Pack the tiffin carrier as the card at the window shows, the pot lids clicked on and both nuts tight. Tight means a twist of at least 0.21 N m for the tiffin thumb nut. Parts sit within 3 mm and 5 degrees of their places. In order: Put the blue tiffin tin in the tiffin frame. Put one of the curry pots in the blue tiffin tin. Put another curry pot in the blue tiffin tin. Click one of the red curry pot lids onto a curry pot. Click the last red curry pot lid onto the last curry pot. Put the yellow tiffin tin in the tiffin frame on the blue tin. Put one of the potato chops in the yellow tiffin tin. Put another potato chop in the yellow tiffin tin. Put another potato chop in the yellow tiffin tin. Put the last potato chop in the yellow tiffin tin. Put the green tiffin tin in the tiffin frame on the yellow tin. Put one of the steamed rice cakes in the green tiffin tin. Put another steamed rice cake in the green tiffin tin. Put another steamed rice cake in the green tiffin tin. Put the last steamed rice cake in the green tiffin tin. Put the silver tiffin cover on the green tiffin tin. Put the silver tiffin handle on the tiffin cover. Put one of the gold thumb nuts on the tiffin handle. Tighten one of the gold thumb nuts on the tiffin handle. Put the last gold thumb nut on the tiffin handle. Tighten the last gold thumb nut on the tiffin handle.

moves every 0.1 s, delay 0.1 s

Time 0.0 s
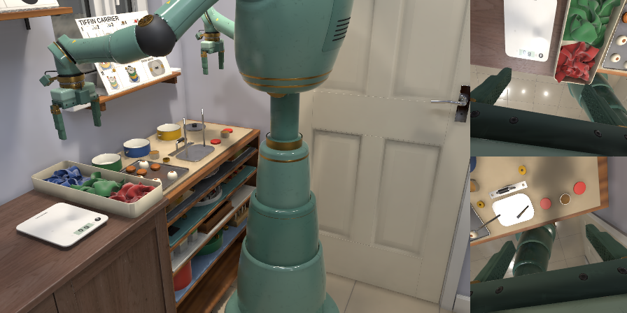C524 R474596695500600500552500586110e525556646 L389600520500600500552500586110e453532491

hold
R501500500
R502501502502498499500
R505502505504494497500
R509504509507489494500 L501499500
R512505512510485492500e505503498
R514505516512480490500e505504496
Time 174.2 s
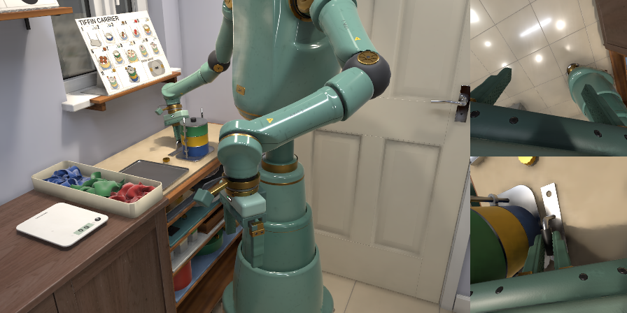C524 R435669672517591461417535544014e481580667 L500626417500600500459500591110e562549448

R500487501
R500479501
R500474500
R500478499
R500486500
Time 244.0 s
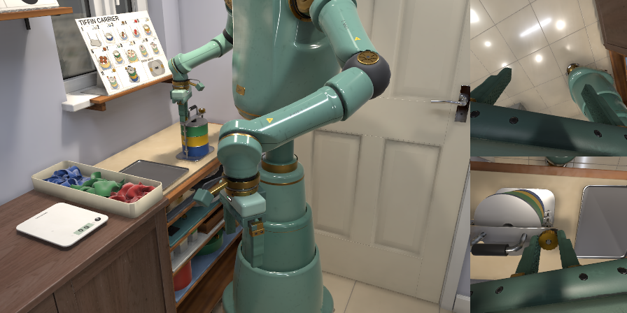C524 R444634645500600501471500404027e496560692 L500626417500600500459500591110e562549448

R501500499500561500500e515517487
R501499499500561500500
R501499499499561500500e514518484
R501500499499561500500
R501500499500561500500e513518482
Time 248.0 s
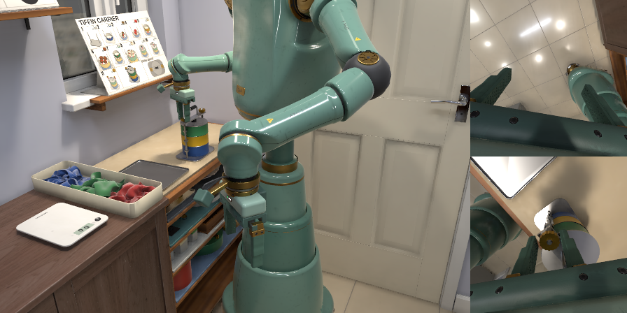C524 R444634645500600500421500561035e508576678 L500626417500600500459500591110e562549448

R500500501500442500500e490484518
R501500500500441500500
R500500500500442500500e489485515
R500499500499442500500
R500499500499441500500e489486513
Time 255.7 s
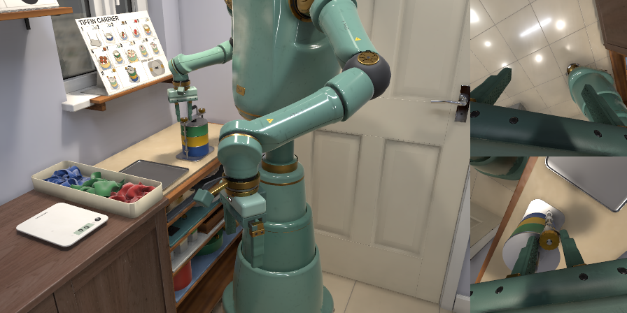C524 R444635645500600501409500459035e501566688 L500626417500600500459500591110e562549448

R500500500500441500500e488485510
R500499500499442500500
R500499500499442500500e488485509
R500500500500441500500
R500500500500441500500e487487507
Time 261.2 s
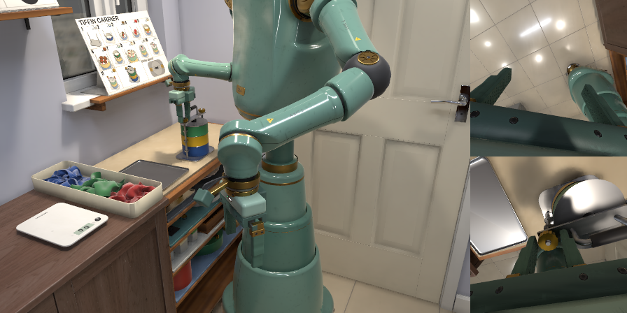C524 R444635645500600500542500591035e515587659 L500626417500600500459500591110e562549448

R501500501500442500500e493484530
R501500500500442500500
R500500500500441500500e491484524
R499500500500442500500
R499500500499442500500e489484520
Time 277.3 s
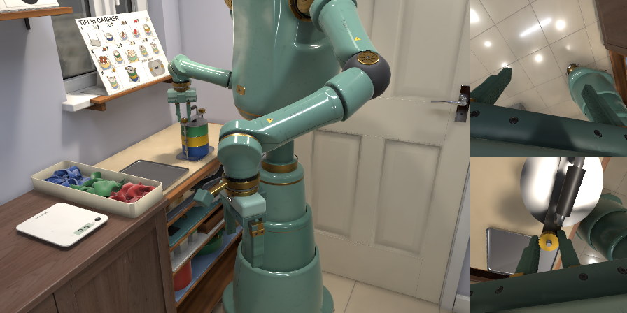C524 R445635644500600500600500499028e515592640 L500626417500600500459500591110e562549448

R500500500500516500504
hold
hold
hold
hold
hold
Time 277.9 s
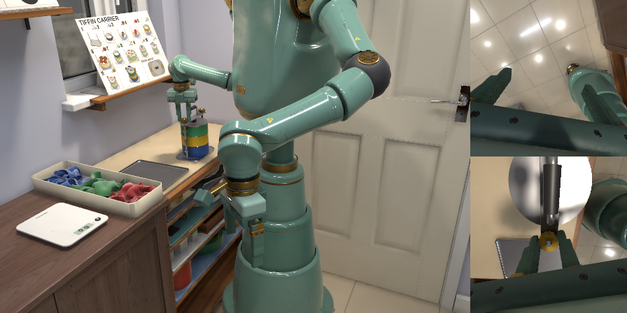C524 R445635644500600500598500482028e515593634 L501626417500600500459500591110e562549448

hold
R500500500500501501515
R500500500500501501508
R500500500500500500500
hold
R500496500
R500490501e498501498
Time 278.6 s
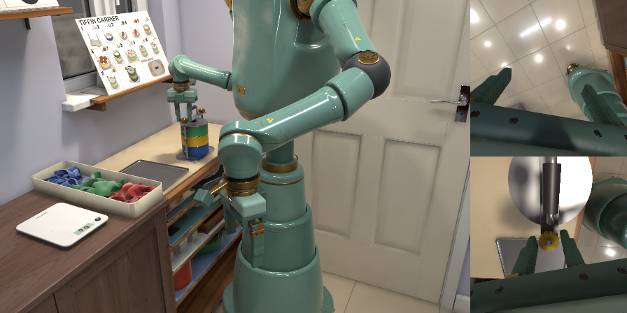C524 R445635644500600500598500481036e515593634 L500626417500600500459500591110e562549448

R503482505500497500500e497501498
R508474511500490500500
R513473518500482500500
R517478525500476500500e508497518
R519486531500472500500e519491543
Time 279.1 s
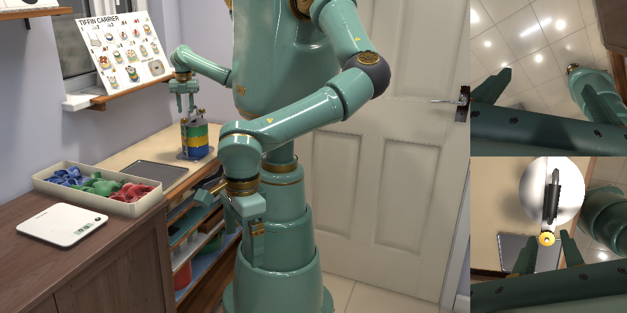C524 R447625648499600500600501495036e514593633 L500626417500600500459500591110e562549448

R518492534500471500500e527482561
R518496535500470499500e528475564
R516499534500471499500e525472554
R514502531500472500500e520479533
R512504528500473500500e515488514
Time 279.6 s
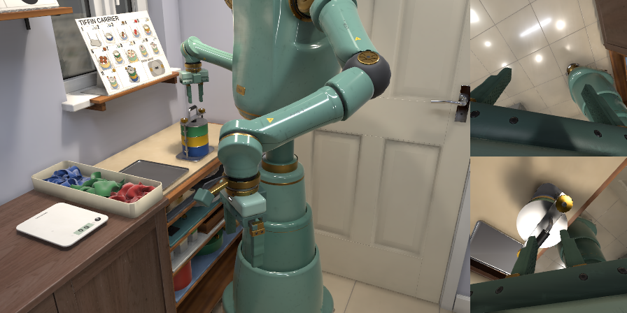C524 R456621666500600500589500545036e525584660 L501626417500600500459500591110e562549448

R510509521500476500500
R507515514500481500500
R503517507500488500500
R501514503
R500509500
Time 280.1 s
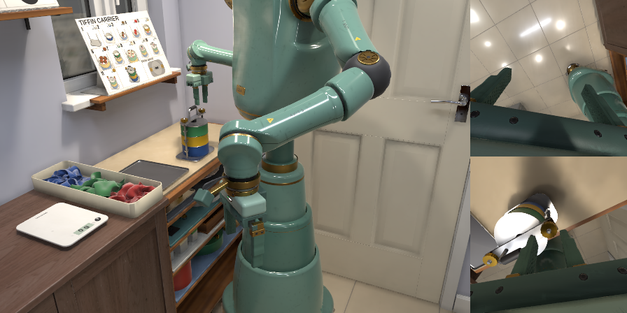C524 R460628676500600499565501576036e530581662 L501626417500600500459500591110e562549448

hold
hold
hold
R500506501
R500513501
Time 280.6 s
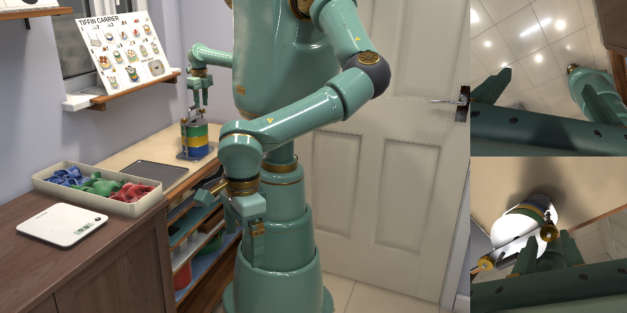C524 R460629676500600499565500576036e530581661 L500626417500600500459500591110e562549448

R500515501
R499511501
R499506500e499503495
R500502500
hold
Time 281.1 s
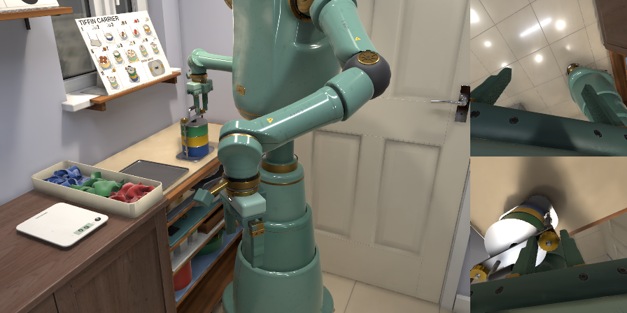C524 R459635676500600499565500576036e529583659 L500626417500600500459500591110e562549448

hold
R500500500500500500493
hold
hold
R500500500500500500493
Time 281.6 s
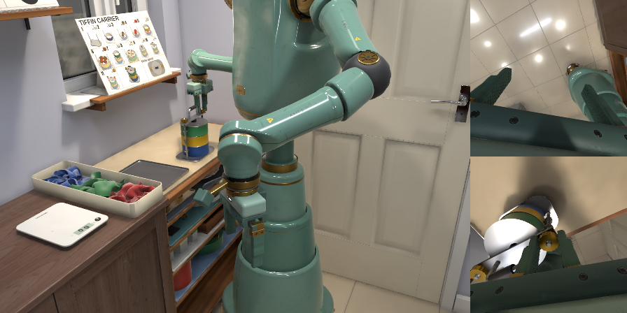C524 R460635676500600499566500576029e529583659 L500626417500600500459500591110e562549448

hold
hold
R500500500500504500500
R500500500500511500493
R500500500500518500504
R500500500500520500500 L500500500
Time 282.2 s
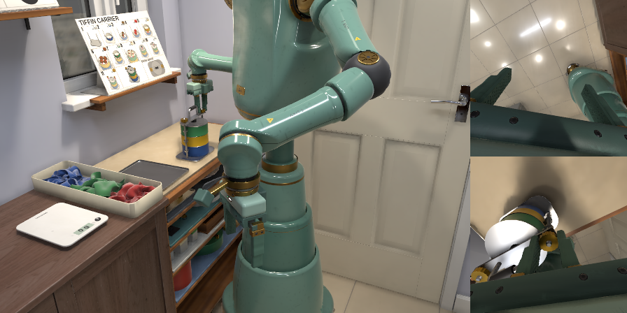C524 R460635676500600499570500572027e529583658 L500626417500600500459500591110e562549448

R500500500500516500500
R500500500500510501500
hold
R500500500500502500500
hold
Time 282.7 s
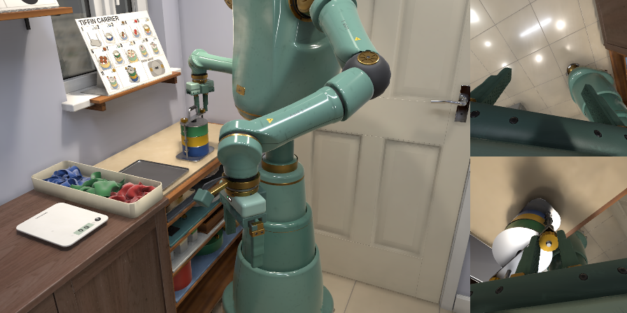C524 R460635676500600500583501555027e529585655 L500626417500600500459500591110e562549448

hold
hold
hold
hold
hold
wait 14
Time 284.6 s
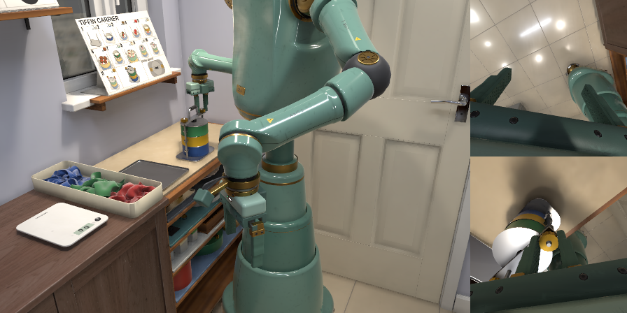C524 R460635676500600500583500555027e529585655 L500626417500600500459500591110e562549448

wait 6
R499500500500511500490
R499499500500522500500
R500499500500528500500e493508483
R500499500500529500500
R500499500500529500500
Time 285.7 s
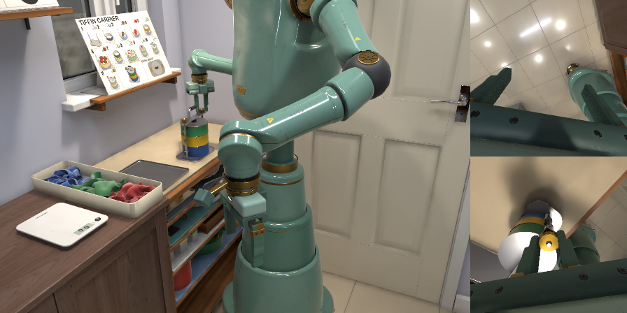C524 R460635676500600500595500531027e527587650 L501626417500600500459500591110e562549448

R499499501500527501500
R499499501500519501500
hold
hold
hold
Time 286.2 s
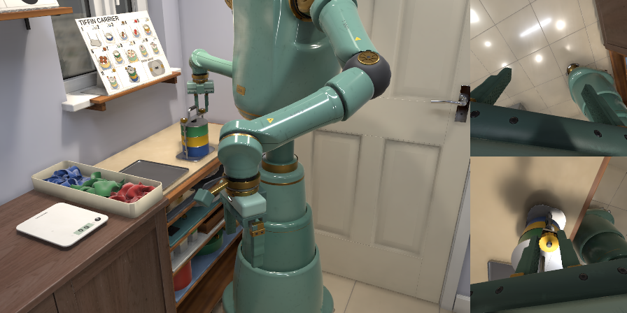C524 R460635676500600500600500503028e525589646 L501626417500600500459500591110e562549448

R498499500500503500515
R498499500500502500508
hold
hold
R501496500
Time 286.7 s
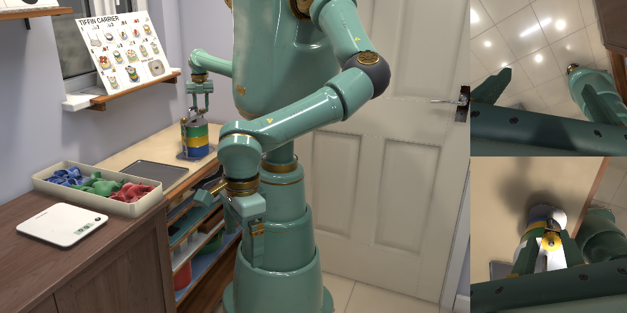C524 R460635676500600500600500501036e525589646 L500626417500600500459500591110e562549448

R500489500
R497482499500494500500
R494477497500482500500
R492478495500472500500
R491482494500467500500
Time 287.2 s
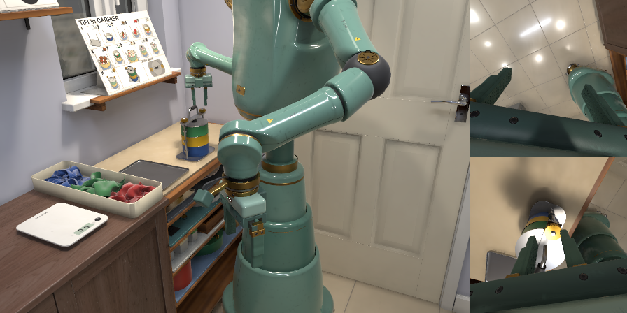C524 R458627675499600500598501517036e524588648 L500626417500600500459500591110e562549448

R491487493500465500500e502489531
R491491490499464500500e501489528
R492495488499464499500
R493496487500465500500
R494497487500465500500e497498507
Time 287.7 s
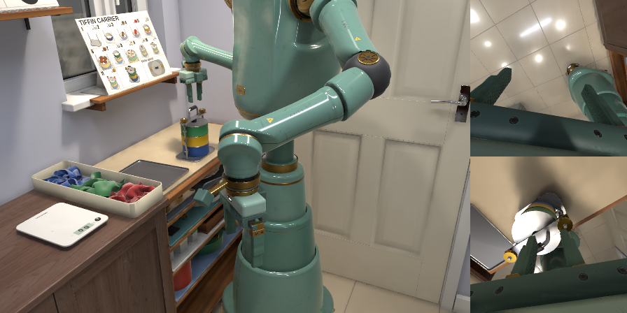C524 R454622670500600500569500573036e523584661 L500626417500600500459500591110e562549448

R495498487499465500500e496499504
R494499487499465500500e495499504
R494500486500465500500e495499504
R494500486500465500500e495500504
R493499486500465500500e494500504
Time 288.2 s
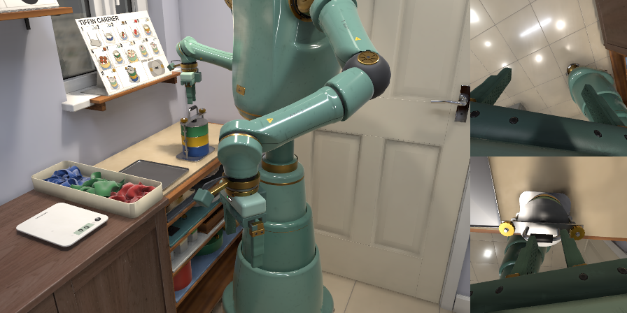C524 R451621662500600500505500600036e521583664 L500626417500600500459500591110e562549448

R494499486500465500500e494499504
R495501486500465500500e495499503
R495502486499465500500e495500503
R495502487499465500500e495500503
R496503486500465500500e495500502
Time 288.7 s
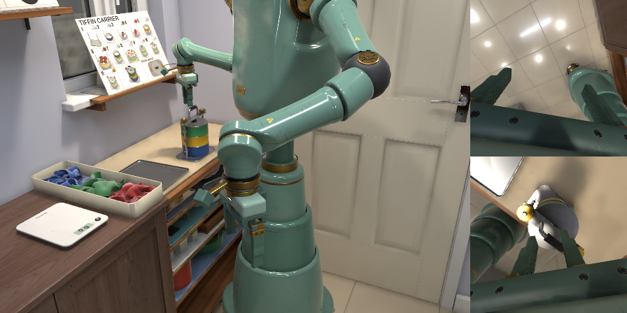C524 R448622656501600500450501586036e518583665 L500626417500600500459500591110e562549448

R495503485500465500500e494501502
R495503485500465500500e493501502
R495504486500465500500e494500503
R496507487500466500500e495500501
R496511487499467500500e495501500
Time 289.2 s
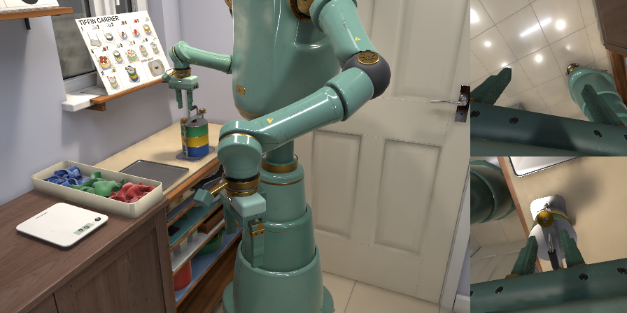C524 R445624648501600500408500539036e514583666 L500626417500600500459500591110e562549448

R496512489499475501500
R498511494500487501500
R500508497
hold
R500501500
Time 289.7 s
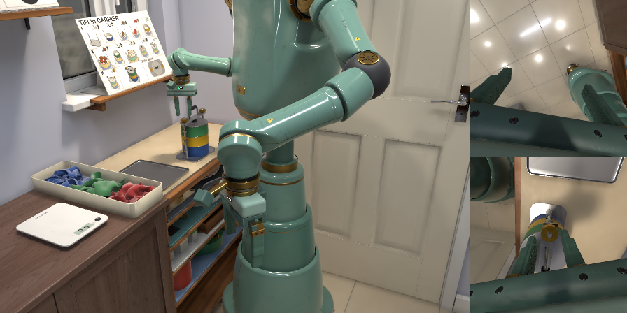C524 R444629644500600500401500511036e513584665 L500626417500600500459500591110e562549448

hold
hold
R499506501
R498512501
R499514500
R500512499
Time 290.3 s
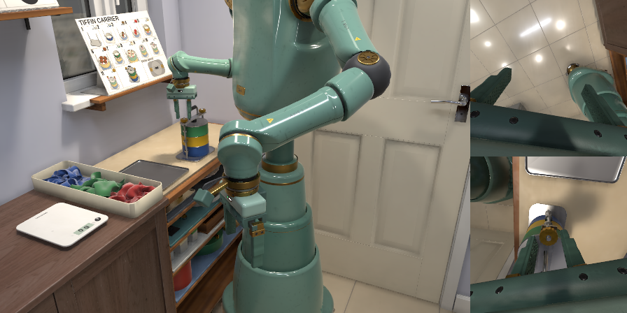C524 R444632644500600500401500511036e513584665 L500626417500600500459500591110e562549448

R500507499
R500502500500500500491
hold
hold
R500500500500500500491
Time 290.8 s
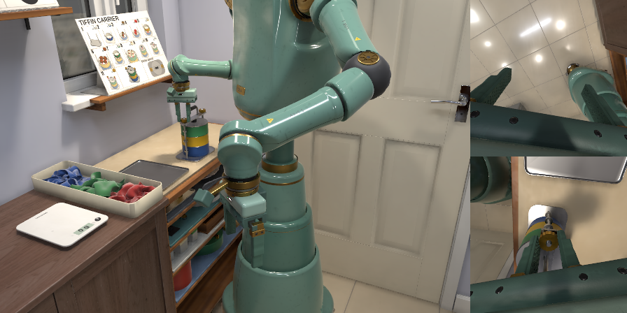C524 R444635644500600500401500511028e513584664 L500626417500600500459500591110e562549448

hold
hold
R500500500500501500500
R500500501500509500500e502504492
R500500501500516500500
R500500501500514500500
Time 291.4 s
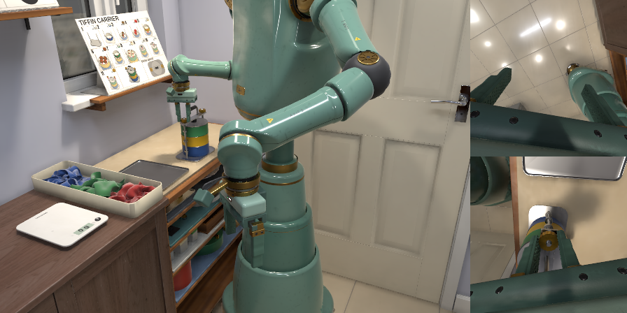C524 R444635644500600500402500517028e514585663 L500626417500600500459500591110e562549448

hold
hold
R500500500500502500515
R500500500500502500507
hold
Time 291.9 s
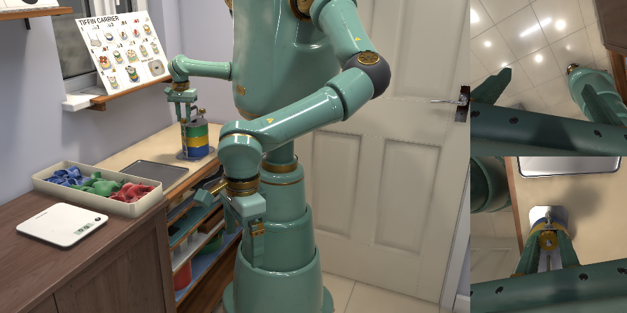C524 R444635644500600500403500525041e514586661 L500626417500600500459500591110e562549448

hold
R500498500
R500493501
R500486501
R500475499
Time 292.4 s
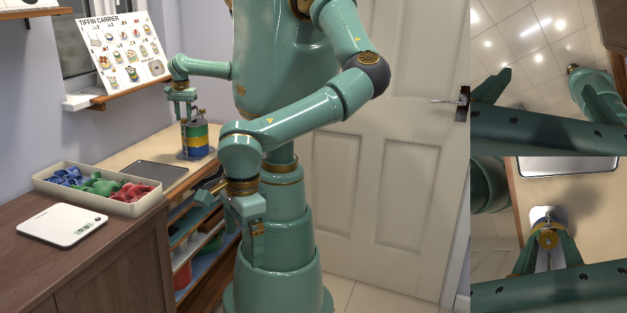C524 R444632644500600500404500527035e514586662 L500626417500600500459500591110e562549448

R498465495
R491464484e473489525
R484470472e456481537
R480477465e444478534
R479483462e442482519
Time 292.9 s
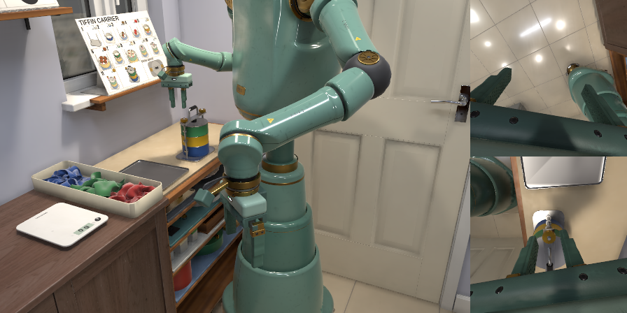C524 R440617636500600501404500527035e503581671 L501626417500600500459500591110e562549448

R478484460e444486504
R479483461e445485498
R482484467e454486495
R485487475
R490491483
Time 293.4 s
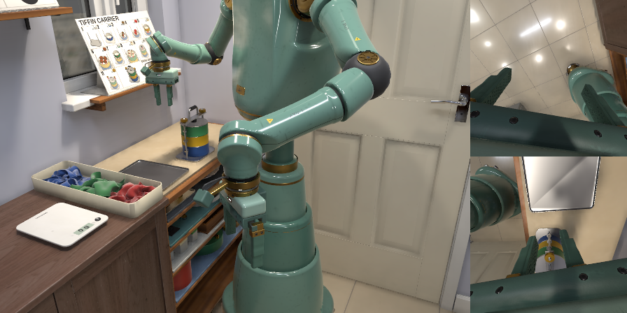C524 R429609616500600501404500527035e471572672 L500626417500600500459500591110e562549448

R494495489
R497498495
R499499498
hold
hold
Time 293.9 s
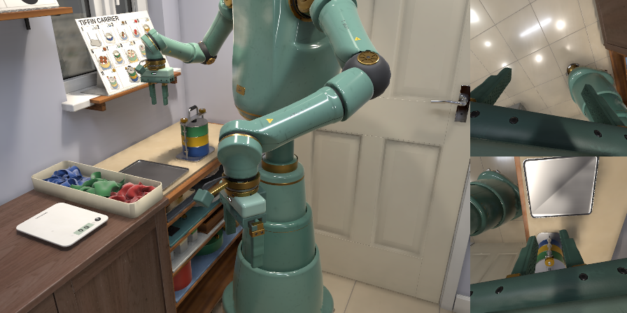C524 R428608613500600500404500527035e468572670 L500626417500600500459500591110e562549448

hold
hold
hold
hold
hold
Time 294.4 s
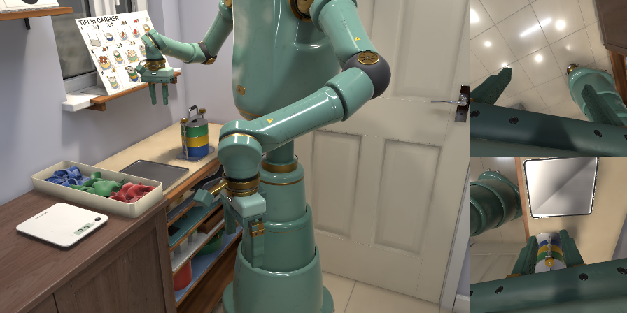C524 R428608613500600500404500527035e468572670 L500626417500600500459500591110e562549448

done
